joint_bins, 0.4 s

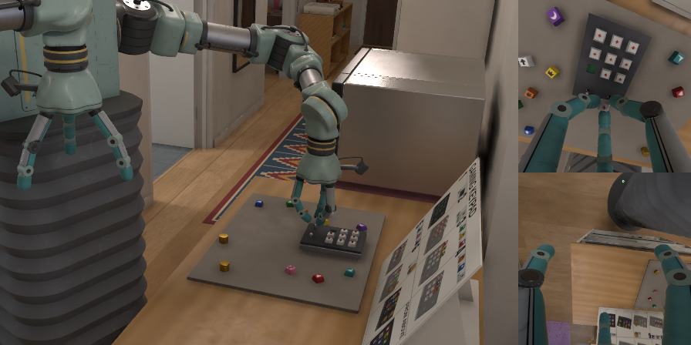R joints 109 39 -89 130 -106 111 146, 353 -144 320, 0 0 -100, 0 100 0, 142, tips 0 -82 147, 71 41 147, -71 41 147. L joints 68 66 -85 105 -131 92 -4, 432 386 76, 0 0 -100, 95 -30 0, 15, tips 0 16 147, 13 -7 146, -13 -7 146. Torso joints 502. Base. Camera 1136 -648 690, -59 71 -38, 76 65 4

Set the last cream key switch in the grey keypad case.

128 128 128 128 128 128 128 255 128 128 128 128 128 128 128 128 128 126 128 128 101 138 118 93 0 128 128 128 128 128 128 128 128 128 128 128 128 128
